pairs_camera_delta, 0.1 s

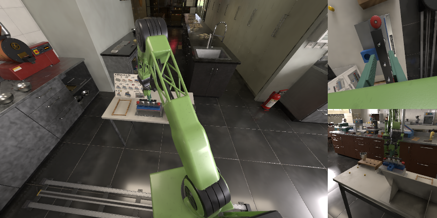R -138 -96 1107, 14 69 71, -9 72 -69, 32. Base. Camera 938, 0 -69 -72

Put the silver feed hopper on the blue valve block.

position x=+7 y=+1 z=-1 rotation rx=+0.0 ry=+0.2 rz=+0.2 | base forward=+0 left=+0 turn_left=+0.0
